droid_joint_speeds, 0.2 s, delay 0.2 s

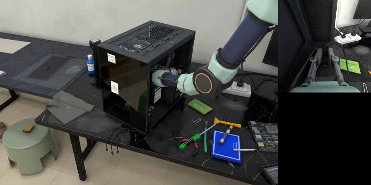R joints -83 14 58 -77 -66 -77, 262 444 199, 92 21 -33, 22 -98 -1, 21. Torso joints 477. Base. Camera -587 -169 789, 57 59 -58, 73 -69 1

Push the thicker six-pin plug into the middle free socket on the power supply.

[0.00, 0.00, 0.01, 0.01, -0.01, -0.04, 0.80, 0.001, 0.000, 0.000, 0.00]
